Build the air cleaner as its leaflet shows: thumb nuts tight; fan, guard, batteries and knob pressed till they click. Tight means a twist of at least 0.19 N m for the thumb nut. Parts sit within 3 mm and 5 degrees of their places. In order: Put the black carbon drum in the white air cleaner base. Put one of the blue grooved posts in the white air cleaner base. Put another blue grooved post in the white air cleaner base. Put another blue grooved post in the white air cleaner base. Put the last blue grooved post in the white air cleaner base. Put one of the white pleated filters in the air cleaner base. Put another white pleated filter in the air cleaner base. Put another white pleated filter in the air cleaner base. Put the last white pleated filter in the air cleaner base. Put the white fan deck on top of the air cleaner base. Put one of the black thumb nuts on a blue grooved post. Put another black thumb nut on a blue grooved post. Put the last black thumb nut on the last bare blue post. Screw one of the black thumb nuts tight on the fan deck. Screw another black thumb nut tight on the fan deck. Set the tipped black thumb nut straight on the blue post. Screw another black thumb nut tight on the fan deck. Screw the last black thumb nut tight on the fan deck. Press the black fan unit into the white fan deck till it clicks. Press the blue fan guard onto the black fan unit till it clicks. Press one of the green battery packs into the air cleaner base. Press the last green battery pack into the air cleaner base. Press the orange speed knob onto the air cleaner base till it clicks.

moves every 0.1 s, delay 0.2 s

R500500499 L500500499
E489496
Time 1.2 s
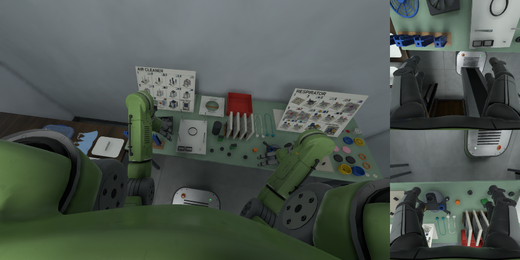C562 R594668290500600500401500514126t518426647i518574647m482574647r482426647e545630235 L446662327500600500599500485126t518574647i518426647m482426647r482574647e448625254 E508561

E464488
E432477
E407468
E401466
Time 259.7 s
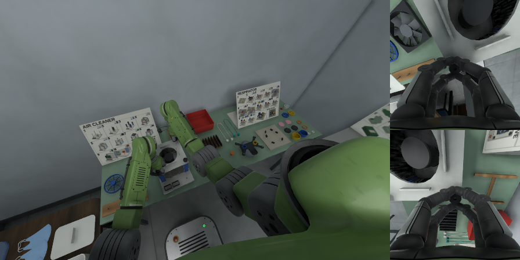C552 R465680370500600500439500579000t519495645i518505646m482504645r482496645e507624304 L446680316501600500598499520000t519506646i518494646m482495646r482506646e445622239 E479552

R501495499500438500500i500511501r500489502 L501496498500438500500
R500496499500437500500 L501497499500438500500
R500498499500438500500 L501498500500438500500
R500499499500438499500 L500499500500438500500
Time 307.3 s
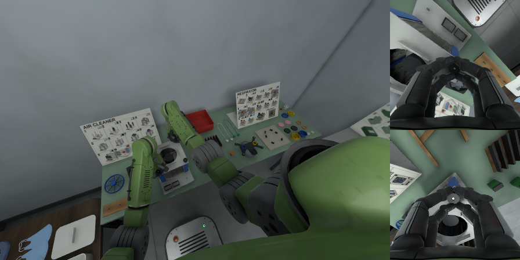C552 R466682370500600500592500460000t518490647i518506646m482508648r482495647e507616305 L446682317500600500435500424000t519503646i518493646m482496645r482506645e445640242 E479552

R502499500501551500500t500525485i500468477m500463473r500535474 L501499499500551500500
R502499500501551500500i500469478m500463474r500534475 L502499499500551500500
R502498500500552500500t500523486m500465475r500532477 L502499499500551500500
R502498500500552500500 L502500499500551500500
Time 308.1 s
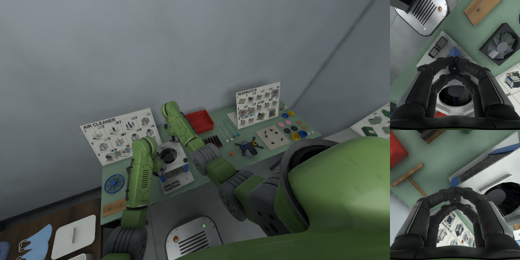C552 R466681370500600500470500404000t518494645i518504645m482507647r482499644e508621304 L446682316500600500417500556000t519503646i518494646m482496645r482505645e446635241 E479552

R502499499500551499500 L501499499501551500500
R502499499500551499500 L501499499500551500500r500467477
R502499499500551500500 L501499499500551500500i500533477
R501500499500551501500 L501499499500551500500
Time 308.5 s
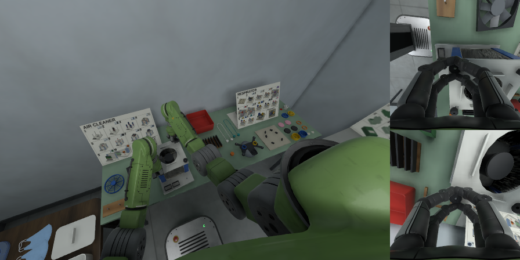C552 R466681370500600500410500457000t518494645i518504644m482507647r482499644e507623304 L446682316500600500485500599000t519502645i518495645m482497645r482505645e445633240 E479552

R501500499500552500500r500530478 L500499499501551500500r500466476
R501500499500552500500 L501499500501551500500i500535476
R501499500500551500500i500471480 L501500500500551500500e500490499
R501499500500551500500 L501500500500551500500
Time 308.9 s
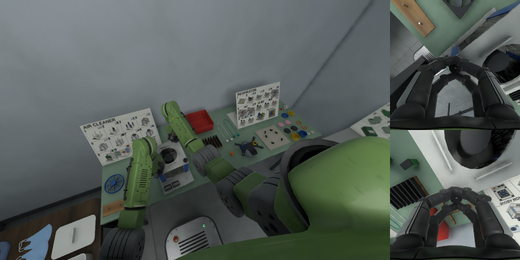C552 R466681370500600500402500520000t518495645i518502643m482507647r482500644e507624305 L446682316500600500547500588000t520502645i518494646m482497645r482505646e445630240 E479552

R500499501501551500500 L501500499500551500500
R500499502501551500500 L501499499501551500500
R501500502501548500500m500461472 L501500499500548500500
R502500502500531500500 L501500500500531500500
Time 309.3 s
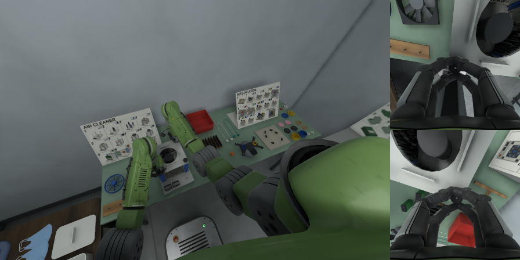C552 R466681370500600500440500580000t518493646i518501643m482508648r482500644e507626305 L446682317500600500594500534000t520501645i518494646m482498644r482506646e445626240 E479552

R503500502500512500500t500526484i500473481 L502500500500512500500m500531478
Rm500463473 Lr500464474
Lt499479487i500534478m500528481r500466478
R503500502501500500500 L502500499500496500500t499482489i500529482m500524485r500471482
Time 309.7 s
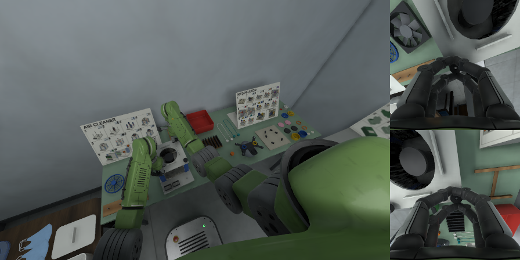C552 R465681370500600499472501596000t518492646i518500643m482507647r482501643e507626305 L446682317500600500600500498000t520502645i518493646m482498644r482507647e445625240 E479552

L502498499500477500500t499490493i500521488m500515491r500479488
L501497499500455500500t499504499i500504497m500498499r500497496
L501496500500443500500t499514501i500491500m500486502r500510500
L501496500500440500500t499513501i500488501m500486502r500511500
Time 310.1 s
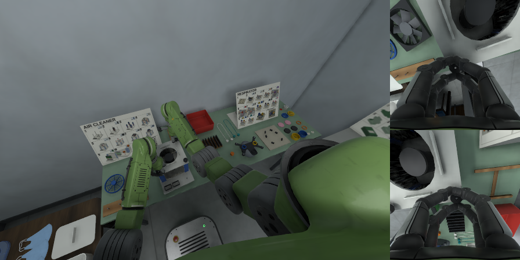C552 R465681370500600500473500596000t518492646i518500643m482507647r482501643e507626305 L446681317501600500598499519000t520504645i518493646m482497645r482507647e445626240 E479552

L502496500500441500500
L501497500499441500500
L501498500499441500500
R503500503 L501499500500441500500
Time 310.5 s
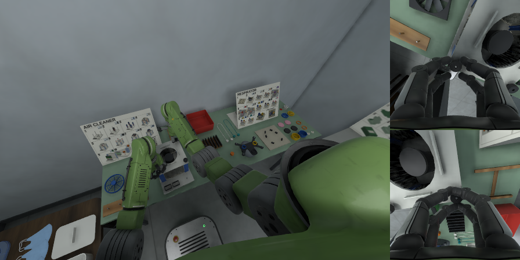C552 R465681370500600500473500596000t518492646i518500643m482507647r482501643e507626305 L446680317501600501541499591019t518518646i518483647m482483646r482517646e445630241 E479552

L501499500500441500500
L501500500500441500500
L501500500500441500500
L502500500500441500500
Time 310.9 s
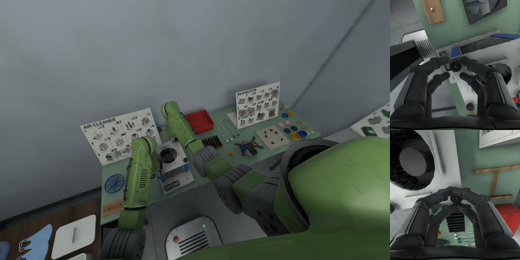C552 R465681370500600500473500596000t518492646i518500643m482507647r482501643e507626305 L446679317500600501469499595020t518518646i518482647m482482647r482518646e445633241 E479552

L502500500499441500500
L501500500499441500500
L501500500500441500500
L501499501500441500500
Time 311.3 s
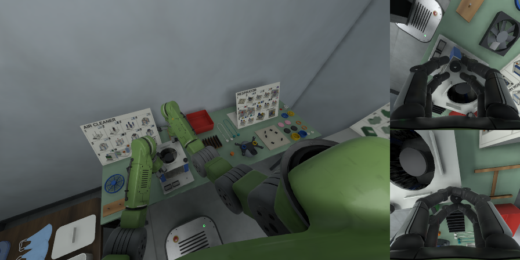C552 R465681370500600500473500596000t518492646i518500643m482507647r482501643e507626305 L446680317500600500408500540020t518518646i518482647m482482647r482518646e445637242 E479552

L502499500500441500500
L501500500500440500500
L501501500500441500500
L501502500500441499500
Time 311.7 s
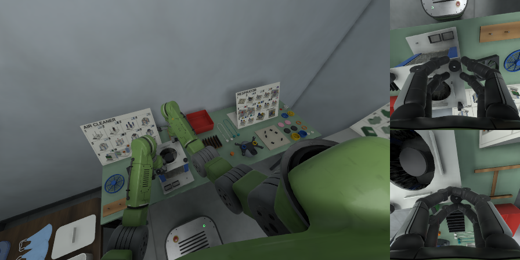C552 R465681370500600500473500596000t518492646i518500643m482507647r482501643e507626305 L446680317500600500414500448020t518518646i518482647m482482647r482518646e445640243 E479552

L501503500500441499500
L501503500500441500500
L502503500500441500500
L502503500500441500500
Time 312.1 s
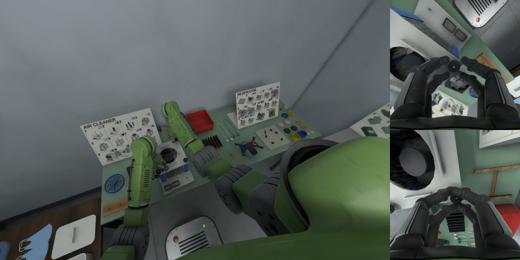C552 R465681370500600500473500596000t518492646i518500643m482507647r482501643e507626305 L446681317500600500482500402020t518518646i518482647m482482647r482518646e445643244 E479552

L501502500500444500500
L501500500500451500500
L501500500500467500500
L501499500500483500500
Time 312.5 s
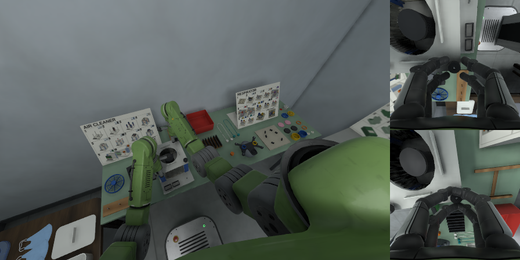C552 R465681370500600500473500596000t518492646i518500643m482507647r482501643e507626305 L446682317500600500557500418020t518518646i518482647m482482647r482518646e445646244 E479552

L501500500500493500500
hold
hold
hold
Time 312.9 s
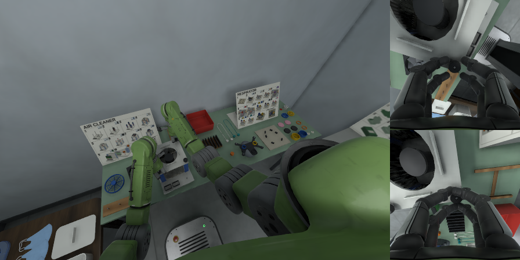C552 R465681370500600500473500596000t518492646i518500643m482507647r482501643e507626305 L446682317500600500570500428020t518518646i518482647m482482647r482518646e445646245 E479552

hold
hold
L502500501
hold
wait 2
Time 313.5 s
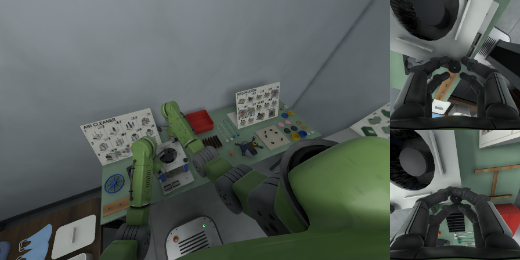C552 R465681370500600500473500596000t518492646i518500643m482506647r482501643e507626305 L446682317500600500570500428020t518518646i518482647m482482647r482518646e445646245 E479552

L502499500500501500500t500495500i500505500m500505500r500496500
L502499500500505500500
L501500500500522500500t500495500i500505500m500505500r500496500
L501500500500539500500t500495500i500506500m500505500r500496500
L501499500500549501500t500495500i500505500m500505500r500496500
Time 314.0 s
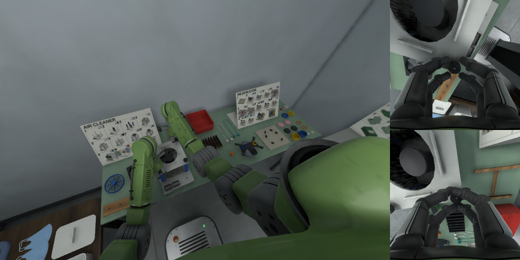C552 R465681370500600500473500596000t518492646i518500643m482507647r482501643e507626305 L446682317500600500565500424012t518514646i518486647m482486647r482515646e445646245 E479552

L502499500500551501500t500495500i500506500m500505500r500496500e500492498
L501499500500551500500t500495500i500506500m500505500r500495500
L501500500500551500500t500496500m500505500r500495500
L501500500500551500500m500499500r500495500
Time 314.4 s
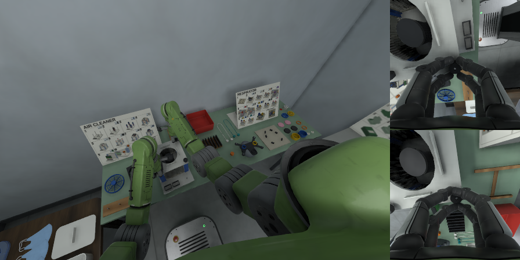C552 R465681370500600500473500596000t518492646i518500643m482507647r482501643e507626305 L446682317500600500502500400000t518507646i518492647m482491647r482510646e445643244 E479552

L502500500500551500500t500495498i500509496m500507497r500494498
L501500500500550501500t500485492i500524487m500522488r500480489
L502499500500551501500t500476486i500535477m500533479r500469479
L502499500500551500500t500474483i500538473m500535475r500465475
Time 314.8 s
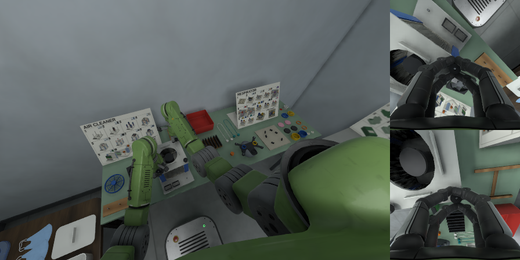C552 R465681370500600500473500596000t518492646i518500643m482507647r482501643e507626305 L446682317500600500435500424000t518506647i518494647m482494646r482507647e445641243 E479552

L502499500500551500500
L501500500500551500500r500466476
L501500500500551501500m500532477r500468478
L501500500500551501500t499477485r500467477
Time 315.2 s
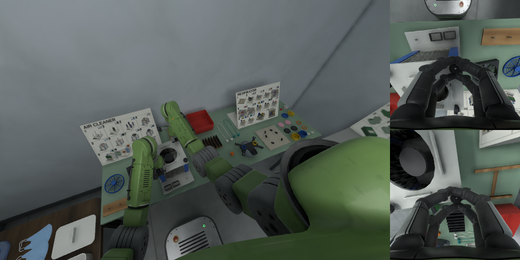C552 R465681370500600500473500596000t518492646i518500643m482507647r482500643e507626305 L446682317500600500401500487000t519502645i518496646m482498645r482505645e445639243 E479552

L502500500500551500500
L502500500500551500500
L501500500500551500500t500477485
L501500500500551500500
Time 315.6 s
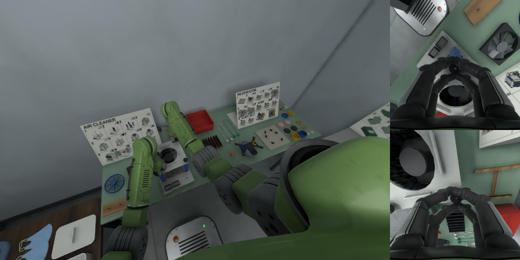C552 R465681370500600500473500596000t518492646i518500643m482507647r482501643e507626305 L446682317500600500418500557000t519502645i518494647m482498645r482506646e445637242 E479552

L501499501500551501500
L501500500501551501500i500539472
L501499500501551500500
L501499500500551500500i500537473e500489499
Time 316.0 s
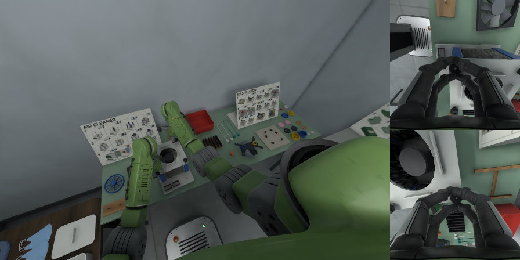C552 R465681370500600500473500596000t518492646i518500643m482506647r482501643e507626305 L446682317500600500485500599000t519501644i518495647m482500644r482504645e445634241 E479552

L502500500500551500500t499479487
L502500500500551500500i500538472
L501500500500551500500
L501500500500551501500t499480487
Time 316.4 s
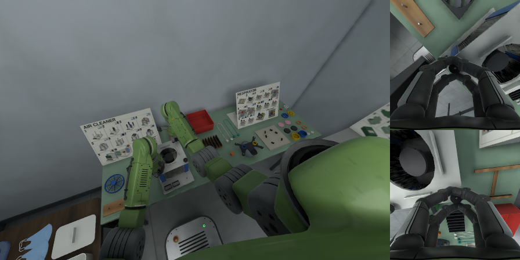C552 R465681370500600500473500596000t518492646i518500643m482507647r482501643e507626305 L446682317500600500547499588000t519500644i518493648m482499644r482507646e445630241 E479552

L502500500500551501500i500540471r500464475
L502500500500552500500t499482489i500538474m500528480r500467478
L501500500500548500500t499481488i500539472m500530479r500465477
L501499500500531500500t499480487i500541470m500531477r500464475
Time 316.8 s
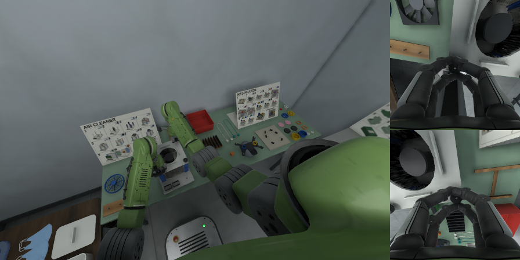C552 R465681370500600500473500596000t518492646i518500643m482506647r482501644e507626305 L446682317500600500594500534000t519500644i518492648m482499644r482508646e445627241 E479552

hold
L501500500500502500500t500485491i500534478m500525484r500471482
Lt500491496i500525486m500516491r500479489
L501499500500496500500t499492496i500524487m500515492r500480490
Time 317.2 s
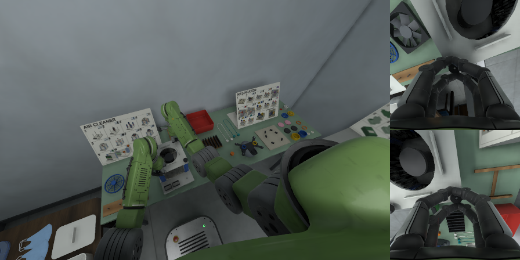C552 R465681370500600500473500596000t518492646i518500643m482506647r482501644e507626305 L446682317500600500600500498000t519500644i518492648m482499645r482508646e445626241 E479552

L501498500500476500500t499498498i500517490m500508495r500487493
L501498500500455500500t499509501i500502496m500495500r500500498
L502497500500443500500t499515502i500491498m500486501r500509500
L502496500500441500500t500514502i500490499m500486501r500510500
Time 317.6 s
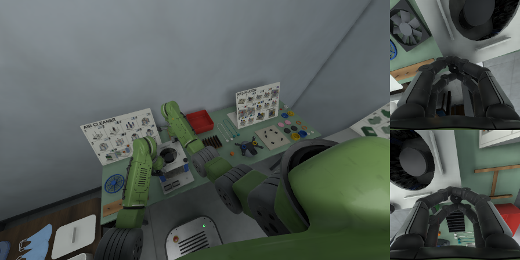C552 R465681370500600500473500596000t518492646i518500642m482506647r482501644e507626305 L446681317500600500598500520000t519503644i518492648m482497645r482508646e445627241 E479552

L501496500500440500500m500490502r500508501
L501497500500440500500m500495501
L501497500500440500500
L502499500499441500500i500499500
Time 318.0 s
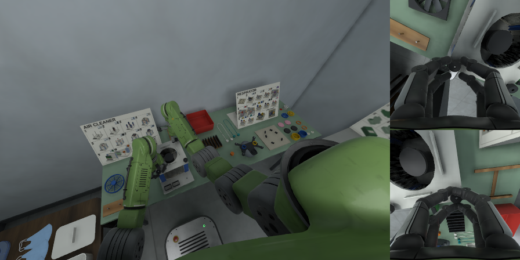C552 R465681370500600500473500596000t518492646i518500643m482506647r482500644e507626305 L446680317500600501541499591018t519518646i518483646m482483647r482517646e445631241 E479552

L502500500499441500500
L501500500500441500500
L501499500500441500500
L501500500500441500500
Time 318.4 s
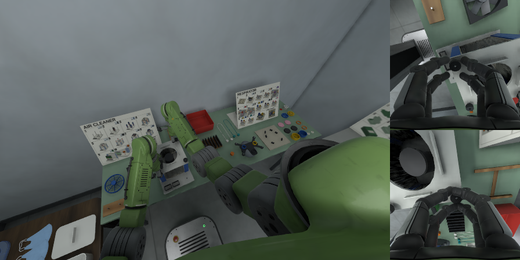C552 R465681370500600500473500596000t518492646i518500642m482506647r482501644e507626305 L446680317500600500468500595019t519518646i518482646m482482647r482517646e445634242 E479552

L502500500500440500500
L501500500500440500500
L501500500500441500500
L501500500500441500500
